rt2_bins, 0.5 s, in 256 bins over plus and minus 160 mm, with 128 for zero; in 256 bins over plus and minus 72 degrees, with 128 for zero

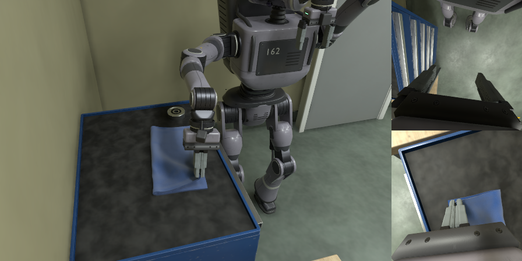R 638 -497 1020, 31 -13 -94, -12 -99 10, 4. L 341 -7 1242, 0 0 -100, 0 100 0, 94. Camera 1252 -670 1620, -79 21 -58, 25 97 0

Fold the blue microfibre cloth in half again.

0 130 134 101 128 130 128 136 128 128 128 128 128 128 0
